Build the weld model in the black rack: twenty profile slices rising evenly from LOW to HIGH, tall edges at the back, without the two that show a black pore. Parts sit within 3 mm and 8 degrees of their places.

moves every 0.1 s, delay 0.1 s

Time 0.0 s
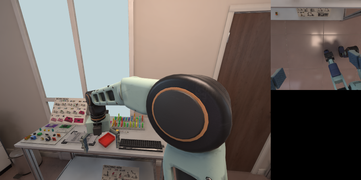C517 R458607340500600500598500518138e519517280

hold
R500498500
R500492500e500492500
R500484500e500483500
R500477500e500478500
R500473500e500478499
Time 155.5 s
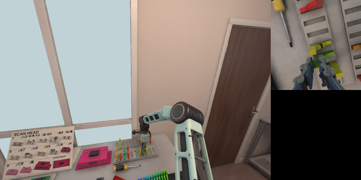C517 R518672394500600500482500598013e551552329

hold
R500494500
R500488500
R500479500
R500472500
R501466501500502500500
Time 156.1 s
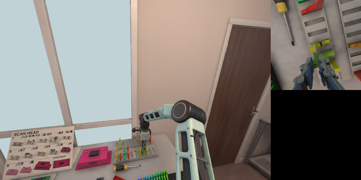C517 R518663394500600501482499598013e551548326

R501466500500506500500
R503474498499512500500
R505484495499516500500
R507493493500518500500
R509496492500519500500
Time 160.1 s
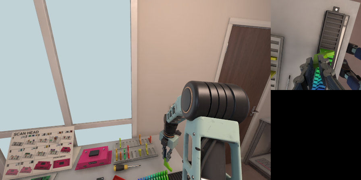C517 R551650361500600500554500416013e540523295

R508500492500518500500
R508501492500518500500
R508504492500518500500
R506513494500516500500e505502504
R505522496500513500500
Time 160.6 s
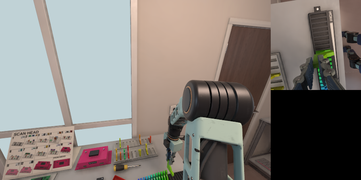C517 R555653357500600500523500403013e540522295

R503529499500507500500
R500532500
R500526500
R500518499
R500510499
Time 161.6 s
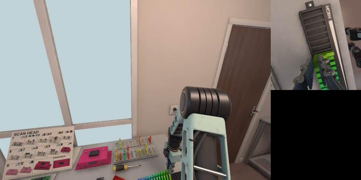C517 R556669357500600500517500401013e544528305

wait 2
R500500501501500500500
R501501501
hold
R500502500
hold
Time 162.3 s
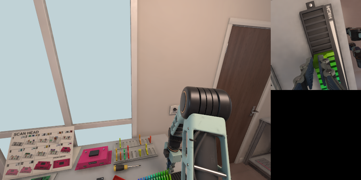C517 R556669357500600501517501401013e544528305

R500502500
R500502500
R500503500
hold
R500502500
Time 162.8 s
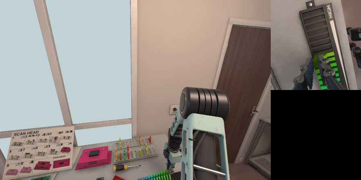C517 R556671357500600501517501401013e544529306

R500502500
R500502500
R500502500
hold
hold
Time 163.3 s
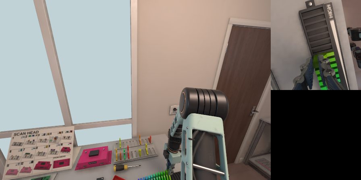C517 R556672357500600501517501401013e544529307

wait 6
R500500500500500500514
hold
hold
hold
hold
hold
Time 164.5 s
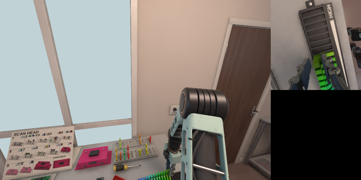C517 R556672357500600501517501401027e544529307

R500495500
R500489500
R499481500
R496476502
R486478510
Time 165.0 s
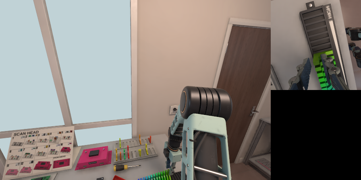C517 R556665357500600501517501401027e542526302

R475485519
R468493525
R464498527
R463500526
R462499526
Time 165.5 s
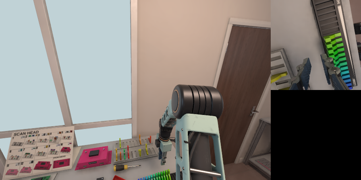C517 R541660369500600500517500401027e535528307

R463499526
R463499526
R462500527
R462501528
R463502529
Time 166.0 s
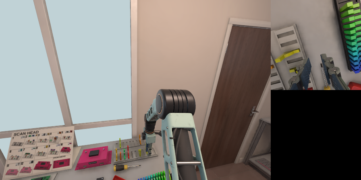C517 R520659383500600500517500401027e526534316

R464501528
R463499528500499500500e487518518
R462498527
R463499527
R462500527
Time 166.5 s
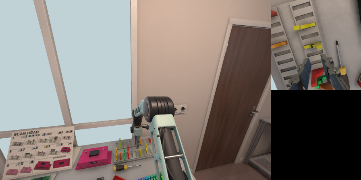C517 R499659399501600499518499402027e517545327

R463500527
R462500527
R463501527
R463502527
R463504527
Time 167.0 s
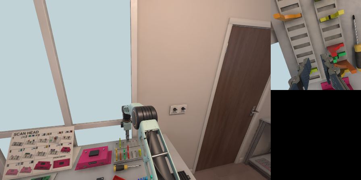C517 R479659414501600499518499402027e505563336

R464506526
R473514519
R484522511
R493522506
R498518502
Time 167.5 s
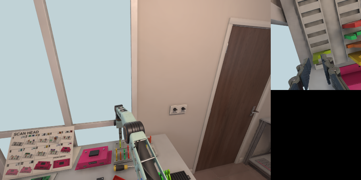C517 R465666423501600499518499402027e497586342

R500511500
R500506500
hold
R500502499
hold
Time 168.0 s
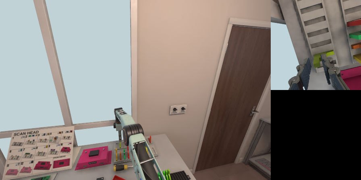C517 R464671423500600500518500402027e497586342

hold
hold
R500500501500500500482
hold
hold
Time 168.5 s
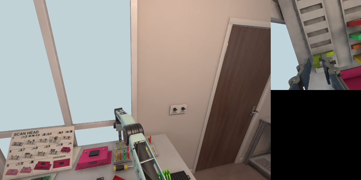C517 R464671423500600500518500402015e497586343

hold
hold
R500500500500500500495
hold
hold
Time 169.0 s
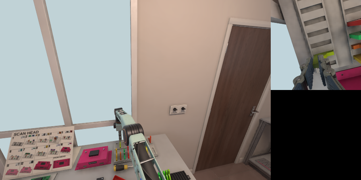C517 R464671423500600500518500402013e497586343

R500495500
R501489499
R501480499
R501473499
R506468496
R512465492
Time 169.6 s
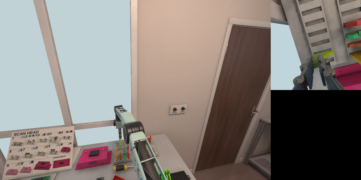C517 R465662423500600500518500402013e498578341

R521465486
R528470481499500500500
R534478477
R536486475
R538491474e525464480
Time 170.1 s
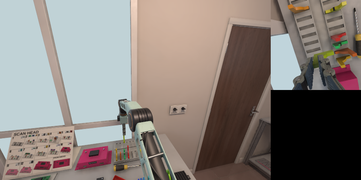C517 R479646413500600500518500402013e509552331

R538494474
R538497474
R538500474
R538501473
R538501473
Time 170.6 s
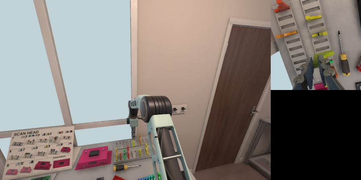C517 R500644399500600500518500402013e520537319

R537500474
R537500475
R537500474
R538499474
R539499474
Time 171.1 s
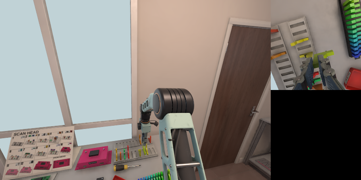C517 R521644384500600500518500402013e528528307

R540499474
R540499474499501500500
R539500475
R539501474
R538502474
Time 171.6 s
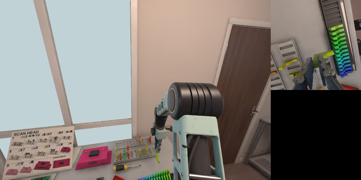C517 R542644370500600500517500401013e535523297

R538506475
R535512477
R525523484
R514533491
R506537496e511511520
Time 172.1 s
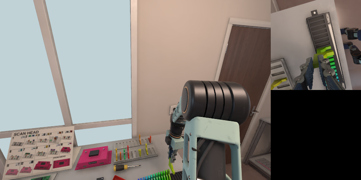C517 R559652359499600500517500401013e540524298

R501534500
R499526500
R499518499
R500510499
R500506499
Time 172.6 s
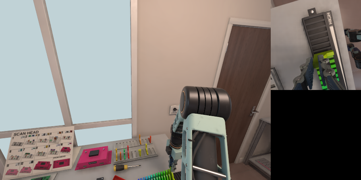C517 R560667358500600499517499401013e544528305

R500503500
R500502500
hold
hold
hold
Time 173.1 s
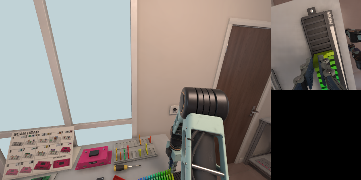C517 R560668357500600499517499401013e544529306

R500500500501500500500
hold
R501501500501500500500
R500502500
R500503500
R500502500
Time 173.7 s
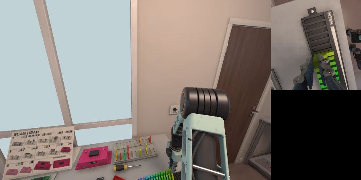C517 R560669357500600501517501401013e544529306

R500502500
R500502500
R500502500
R500502499
R500503499
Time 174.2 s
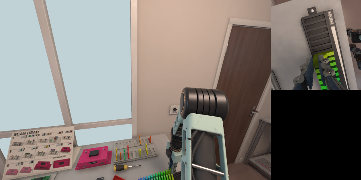C517 R560670358500600501517501401013e544529307

hold
R501502500
hold
R500501500
hold
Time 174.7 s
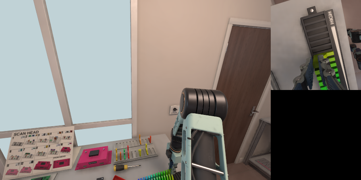C517 R561671357500600501517501401013e545530307

hold
R500501500500500500514
hold
hold
hold
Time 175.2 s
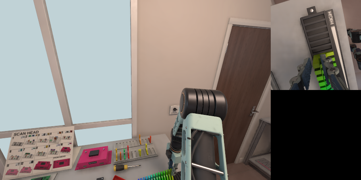C517 R560671357500600501517501401027e545530307

hold
hold
R500495500
R500489500
R500481500
R499476503
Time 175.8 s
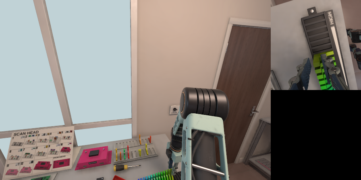C517 R560668357500600501517501401027e543528304

R491477513
R481482524499500500500
R476491532
R474498536
R473501537
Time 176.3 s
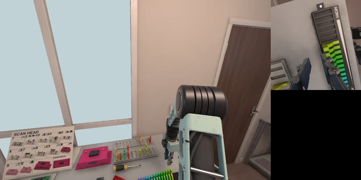C517 R554659367500600500517500401027e539527305

R472501536
R472501536e493514521
R473501536
R474500536501499500500
R473500536
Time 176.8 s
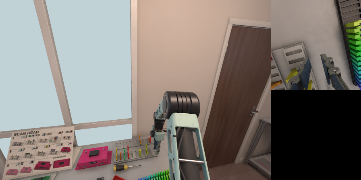C517 R537659389500600500517500401027e533537320

R474502536
R477506533
R483515525
R489523516
R495522507
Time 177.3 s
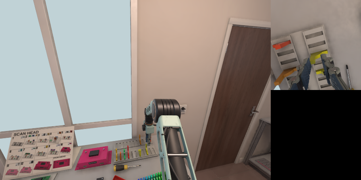C517 R526664405501600500518500402027e528549331

R499515502
R500509499500500500500
R500505499
R500503500
hold
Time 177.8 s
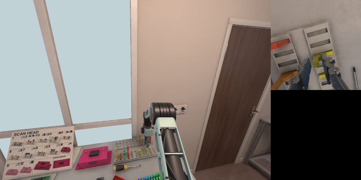C517 R525670406501600500518500402027e527552333

R501501500
hold
hold
hold
R500499500500500500482
hold
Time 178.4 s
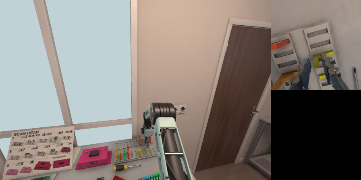C517 R525671406500600500518500402027e527552333

hold
hold
hold
R500500500500500500495
hold
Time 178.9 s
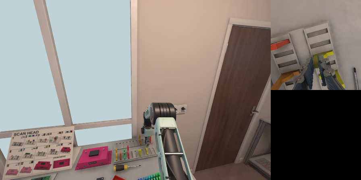C517 R525670406500600500518500402013e527552333

hold
R500495500
R500489500
R501481500
R502475499
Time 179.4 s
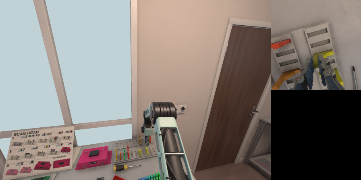C517 R525666406500600500518500402013e527550331

R505468495
R508463490
R513464483
R518470476
R525478471e514477473
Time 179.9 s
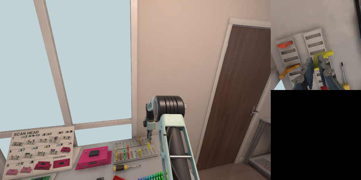C517 R531648399500600501518501402013e530538320

R529485467
R530491466
R529496466
R530499465
R530500466499501500500
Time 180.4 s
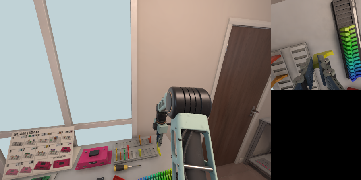C517 R547643380500600500518500402013e536527306

R529500466
R529500465
R528505466
R525512468
R518525478
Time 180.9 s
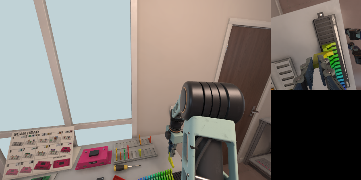C517 R561645364500600500517500401013e539523297

R510535488
R504537496
R502533498
R500525499
R500518499
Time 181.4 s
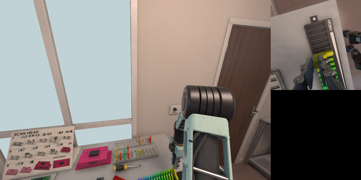C517 R565663358500600499517499401013e544528304

R500511500
R500505500
R500502500
R500502500
hold
